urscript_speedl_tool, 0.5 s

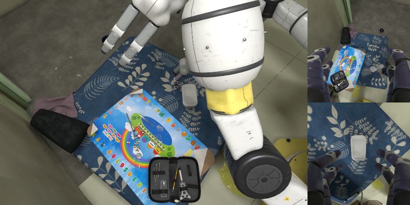R 125 1143 727, 0 100 0, 100 0 1, 128, tips 29 -77 234, 29 77 234, -29 77 235, -29 -77 235. L -99 479 513, -51 82 26, 47 1 88, 202, tips 29 117 235, 29 -117 235, -29 -117 235, -29 117 235. Camera 1454, -8 88 46, 100 9 0

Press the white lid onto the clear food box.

halt
